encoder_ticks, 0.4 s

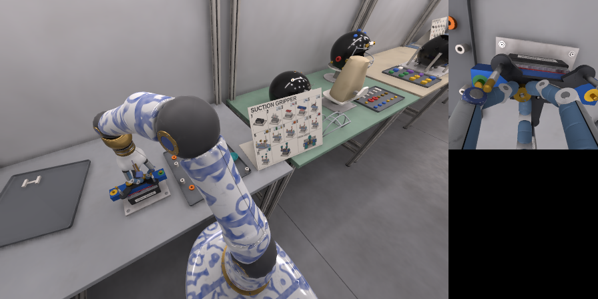R joints -19 22 9 96 -4 62 -39, 477 201 119, 0 0 -100, 38 93 0, 13, tips 0 -15 146, 12 5 146, -11 10 147. Torso joints 512. Base. Head -30 47. Camera 9 112 656, 59 -34 -73, -50 -87 0
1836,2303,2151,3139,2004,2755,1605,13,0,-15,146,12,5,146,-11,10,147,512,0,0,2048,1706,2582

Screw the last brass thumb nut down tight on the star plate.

1871,2306,2194,3140,1985,2754,1402,26,0,-22,147,19,10,147,-18,11,147,512,0,0,2048,1706,2582
